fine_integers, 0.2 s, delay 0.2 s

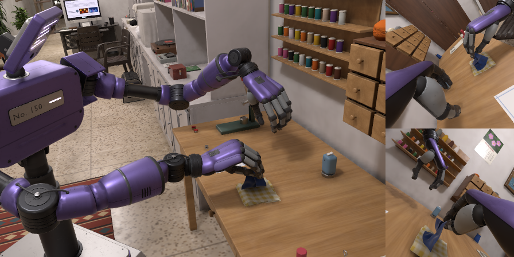R 993 298 112, 55 48 -69, 51 46 73, 0, tips 25 73 218, 37 93 221, 7 88 220, -22 88 213, -48 92 191. L 962 568 197, 19 11 -98, -81 59 -9, 85, tips 26 -26 218, 37 -137 219, 7 -137 219, -22 -138 213, -48 -142 191. Camera 1422 -812 860, -48 77 -42, 86 50 -9
99326,29830,11248,10662,23882,10281,0,2490,7319,21769,3711,9292,22060,705,8765,21957,-2173,8838,21254,-4834,9155,19076,96167,56793,19658,-13375,25958,135,8514,2642,-2593,21787,3656,-13729,21906,671,-13725,21924,-2200,-13815,21263,-4822,-14204,19145

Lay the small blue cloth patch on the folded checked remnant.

98911,26909,8186,11092,23401,10415,0,2925,10132,20668,3521,7476,21354,776,7967,21578,-2174,8866,21255,-4833,9154,19077,96183,56763,19660,-13373,25939,138,8525,2612,-2576,21712,3655,-13728,21904,670,-13725,21920,-2157,-13813,21251,-4825,-14219,19144
